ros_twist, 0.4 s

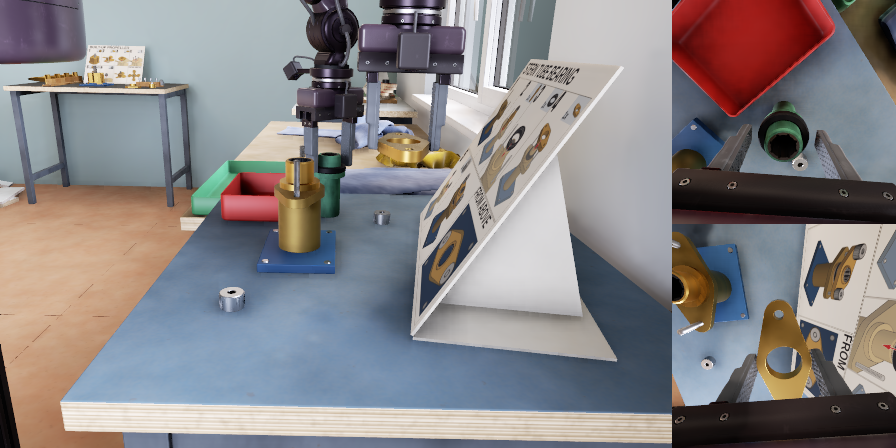R 561 -90 178, -1 0 -100, 100 -3 -1, 59. L 479 187 94, 0 0 -100, 72 69 0, 70. Base. Camera 474 -697 273, 2 95 -31, 100 -1 2

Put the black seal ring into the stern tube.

right_twist: {linear: {x: 0.000, y: 0.000, z: 0.000}, angular: {x: 0.00, y: 0.00, z: 0.00}}
right_gripper: {position: 0.049}
left_twist: {linear: {x: -0.001, y: 0.000, z: -0.003}, angular: {x: -0.01, y: -0.01, z: 0.00}}
left_gripper: {position: 0.053}
cmd_vel: {linear: {x: 0.000, y: 0.000}, angular: {z: 0.000}}
